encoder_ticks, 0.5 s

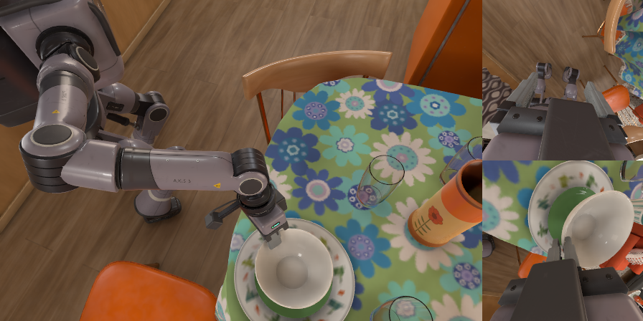R joints 20 110 -40 83 94 -67 -24, 301 -712 106, 4 -31 -95, 16 -94 31, 11. L joints 109 6 -77 80 107 -107 79, 404 -1 270, 0 0 -100, 0 -100 0, 94. Torso joints 255. Camera 223 -879 775, 12 47 -87, 91 -40 -9
2272,3295,1596,2994,3116,1288,1777,11,3288,2116,1170,2955,3263,827,2942,94,255

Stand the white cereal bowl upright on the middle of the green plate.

2251,3253,1583,2985,3078,1322,1802,0,3288,2117,1170,2956,3263,828,2942,94,255
